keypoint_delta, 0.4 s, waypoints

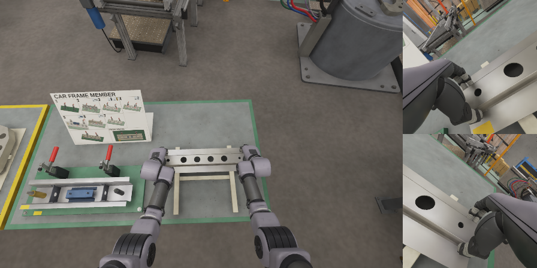R 219 948 326, -2 100 2, -3 -2 100, 51, tips 15 13 124, 23 79 125, 5 79 125, -12 43 56, -28 40 51. L -189 948 313, 2 100 2, 4 2 -100, 51, tips 15 -12 124, 23 -78 125, 5 -78 125, -12 -43 55, -28 -40 51. Base. Head 0 64. Camera 985, 0 90 44, 100 0 0

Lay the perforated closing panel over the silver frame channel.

R482343507500499516501500486t502526495i499487498m500489498r500500500l500501500 L483342510500500515501501485t502474496i499513498m500513497r500500500l500500500 B500500500 E501500
